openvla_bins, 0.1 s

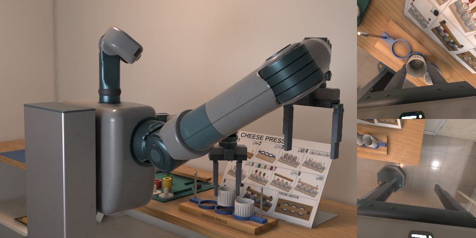R 349 82 1337, -1 99 14, 70 11 -71, 128. L 169 256 1776, -1 99 14, 100 0 4, 64. Base. Camera 592, 1 -99 -14

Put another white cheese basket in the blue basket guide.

128 128 128 128 128 128 255 127 130 128 128 128 128 112 128 128 128
